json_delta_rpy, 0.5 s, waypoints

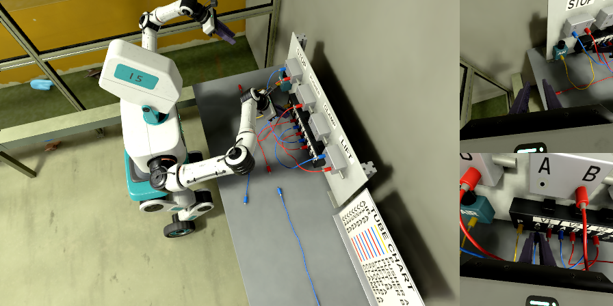R 617 -9 943, 67 2 -74, 2 -100 0, 14. L 462 358 1098, 66 -10 -75, -15 -99 0, 33. Base. Camera 226 -708 2109, 8 44 -90, 97 -24 -3

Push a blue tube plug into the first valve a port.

{"right": {"position": {"x": 0.9, "y": 0.3, "z": -9.1}, "rotation": {"roll": -0.1, "pitch": -0.1, "yaw": -0.5}, "grip": 0.00}, "left": {"position": {"x": -0.2, "y": 0.0, "z": 0.1}}}
